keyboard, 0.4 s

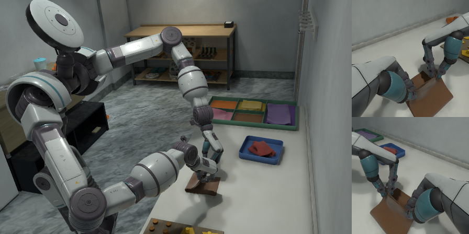R 55 932 1205, -19 90 39, 98 19 4, 0, tips 20 47 154, 29 63 155, 6 61 155. L 84 935 1302, -37 90 -22, -80 -19 57, 0, tips 23 -49 155, 30 -67 156, 6 -60 154. Base. Camera 1024, -3 45 89, 100 7 0

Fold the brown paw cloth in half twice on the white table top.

R> d20 f20 s6 i2 j6 index 0 1 1 L> d20 f19 s6 i2 j6 thumb 0 1 0
